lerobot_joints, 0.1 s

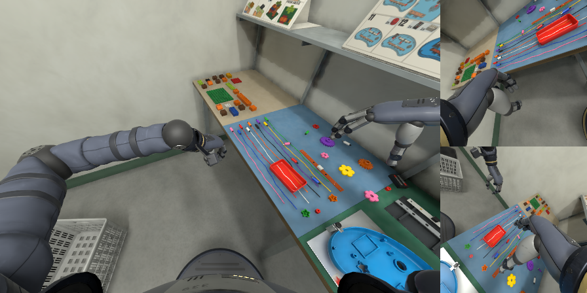R joints 48 104 -26 126 123 -67 -18, 362 -331 267, 0 0 -100, 70 72 0, 96, tips 15 -12 123, 21 106 124, 4 106 125, -13 107 122, -28 104 102. L joints 70 36 -78 121 53 -70 41, 460 19 81, 0 0 -100, -72 69 0, 25, tips 15 -27 124, 24 -67 125, 6 -67 126, -10 -40 66, -21 -39 60. Torso joints 606. Base. Head 0 49. Camera 130 0 534, 66 0 -75, 0 -100 0
{"right_j1.pos": 47.9, "right_j2.pos": 104.5, "right_j3.pos": -26.0, "right_j4.pos": 125.6, "right_j5.pos": 122.6, "right_j6.pos": -67.1, "right_j7.pos": -17.9, "right_grip.pos": 100, "right_thumb_x.pos": 14.9, "right_thumb_y.pos": -12.0, "right_thumb_z.pos": 123.1, "right_index_x.pos": 21.1, "right_index_y.pos": 105.7, "right_index_z.pos": 124.2, "right_middle_x.pos": 4.0, "right_middle_y.pos": 106.2, "right_middle_z.pos": 125.3, "right_ring_x.pos": -12.5, "right_ring_y.pos": 106.7, "right_ring_z.pos": 121.6, "right_little_x.pos": -28.1, "right_little_y.pos": 104.4, "right_little_z.pos": 102.2, "left_j1.pos": 70.1, "left_j2.pos": 36.3, "left_j3.pos": -77.7, "left_j4.pos": 121.3, "left_j5.pos": 52.7, "left_j6.pos": -69.5, "left_j7.pos": 41.3, "left_grip.pos": 26, "left_thumb_x.pos": 15.1, "left_thumb_y.pos": -26.7, "left_thumb_z.pos": 124.2, "left_index_x.pos": 23.8, "left_index_y.pos": -66.8, "left_index_z.pos": 125.2, "left_middle_x.pos": 6.3, "left_middle_y.pos": -66.7, "left_middle_z.pos": 125.5, "left_ring_x.pos": -10.0, "left_ring_y.pos": -40.3, "left_ring_z.pos": 65.8, "left_little_x.pos": -21.1, "left_little_y.pos": -38.8, "left_little_z.pos": 59.8, "t1.pos": 605.9, "forward.pos": 0.0, "left.pos": 0.0, "turn_left.pos": 0.0, "pan.pos": 0.0, "tilt.pos": 48.8}

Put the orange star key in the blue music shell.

{"right_j1.pos": 47.9, "right_j2.pos": 104.5, "right_j3.pos": -26.0, "right_j4.pos": 125.6, "right_j5.pos": 122.6, "right_j6.pos": -67.1, "right_j7.pos": -17.9, "right_grip.pos": 100, "right_thumb_x.pos": 14.9, "right_thumb_y.pos": -11.9, "right_thumb_z.pos": 123.1, "right_index_x.pos": 21.1, "right_index_y.pos": 105.6, "right_index_z.pos": 124.3, "right_middle_x.pos": 3.9, "right_middle_y.pos": 106.2, "right_middle_z.pos": 125.3, "right_ring_x.pos": -12.6, "right_ring_y.pos": 106.7, "right_ring_z.pos": 121.6, "right_little_x.pos": -28.1, "right_little_y.pos": 104.4, "right_little_z.pos": 102.2, "left_j1.pos": 70.1, "left_j2.pos": 36.3, "left_j3.pos": -77.7, "left_j4.pos": 121.2, "left_j5.pos": 52.7, "left_j6.pos": -69.5, "left_j7.pos": 41.3, "left_grip.pos": 26, "left_thumb_x.pos": 15.0, "left_thumb_y.pos": -26.1, "left_thumb_z.pos": 123.9, "left_index_x.pos": 23.8, "left_index_y.pos": -66.9, "left_index_z.pos": 125.1, "left_middle_x.pos": 6.3, "left_middle_y.pos": -66.8, "left_middle_z.pos": 125.5, "left_ring_x.pos": -10.3, "left_ring_y.pos": -40.4, "left_ring_z.pos": 65.0, "left_little_x.pos": -20.7, "left_little_y.pos": -38.8, "left_little_z.pos": 59.8, "t1.pos": 605.9, "forward.pos": -56.7, "left.pos": 0.0, "turn_left.pos": 0.0, "pan.pos": 0.1, "tilt.pos": 48.6}
